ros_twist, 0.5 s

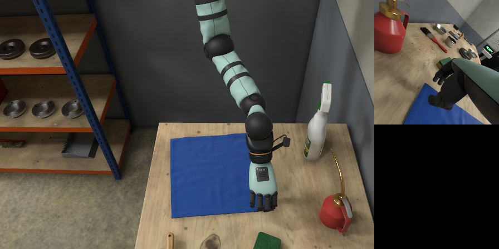R 535 211 46, 1 0 -100, 99 15 1, 35, tips 15 22 124, 23 72 125, 5 72 125, -13 72 122, -33 72 110. Base. Camera 1078 114 1004, -65 -13 -75, -9 99 -10

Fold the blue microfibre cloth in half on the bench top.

twist: {linear: {x: 0.005, y: 0.006, z: -0.056}, angular: {x: 0.00, y: 0.00, z: 0.00}}
gripper: {position: 0.035}
thumb: {thumb_x: 0.000, thumb_y: 0.000, thumb_z: 0.000}
index: {index_x: 0.000, index_y: 0.000, index_z: 0.000}
middle: {middle_x: 0.000, middle_y: 0.000, middle_z: 0.000}
ring: {ring_x: 0.000, ring_y: 0.000, ring_z: 0.000}
little: {little_x: 0.000, little_y: 0.000, little_z: 0.000}
cmd_vel: {linear: {x: 0.000, y: 0.000}, angular: {z: 0.000}}
